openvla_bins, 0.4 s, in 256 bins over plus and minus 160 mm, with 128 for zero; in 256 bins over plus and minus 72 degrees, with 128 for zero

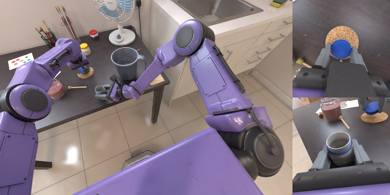R -251 -30 663, -94 1 35, 18 -84 51, 53. L -381 -169 724, -20 22 95, 84 -46 28, 49. Camera 576, 0 -52 -85

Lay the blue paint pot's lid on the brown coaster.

128 128 128 128 128 128 116 127 133 138 128 128 128 107
